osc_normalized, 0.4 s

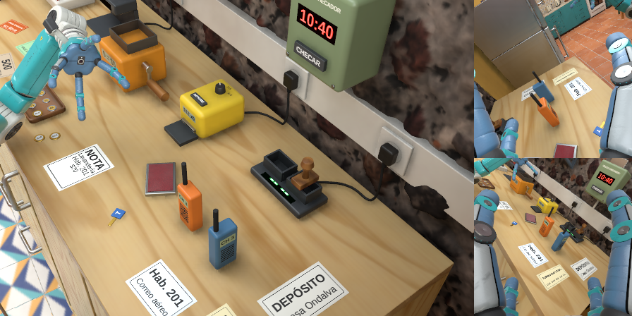R 422 -109 294, -2 100 -7, 94 0 -34, 126, tips 0 -73 123, 72 0 123, 0 72 123, -72 0 123. L 254 456 280, 56 -83 -7, -78 -55 30, 126, tips 0 72 123, 95 0 109, 0 -72 123, -95 0 109. Camera 662 -336 905, -10 71 -70, 99 16 2

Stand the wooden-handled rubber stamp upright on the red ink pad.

[0.000, 0.000, 0.000, 0.000, 0.000, 0.000, -1.00, 0.000, 0.000, 0.000, 0.000, 0.000, 0.000, 0.000, 0.000, 0.000, 0.000, 0.000, 0.000, 0.327, 0.010, -0.075, 0.128, 0.189, 0.204, -0.53, 0.000, -0.074, 0.002, 0.000, 0.000, 0.000, 0.000, 0.099, 0.003, 0.000, 0.000, 0.000]
